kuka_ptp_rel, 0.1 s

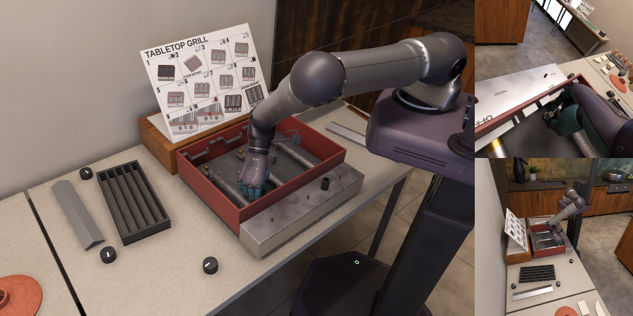R joints -59 84 -47 103 112 79 -147, 371 229 69, -11 -5 -99, -14 99 -3, 8, tips 15 31 124, 16 63 126, 6 44 73, -10 40 65, -21 39 59. Torso joints 868. Base. Camera 57 907 833, 39 -67 -64, -86 -51 1

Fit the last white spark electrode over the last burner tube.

GRIP(8.1)
SET_thumb({thumb_x -0.1, thumb_y 3.1, thumb_z 0.0})
SET_index({index_x 0.7, index_y -2.5, index_z 0.0})
